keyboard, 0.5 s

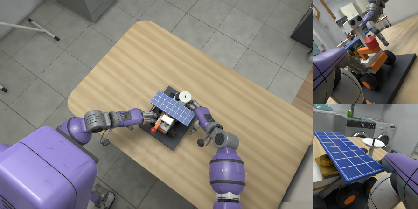R 142 989 295, -41 90 14, -9 -19 98, 96, tips 15 -12 123, 19 104 124, 8 112 124, -10 40 66. L -54 998 278, 38 92 9, -88 39 -28, 96, tips 15 12 123, 25 -99 126, 6 -106 126, -10 -40 67. Base. Camera 1058, 0 94 34, 100 0 0

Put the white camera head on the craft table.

R> d2 w3 k1 q3 j1 index 2 -11 4 middle -1 -3 0 L> a16 f2 w9 i2 e1 l2 index 3 -6 -3
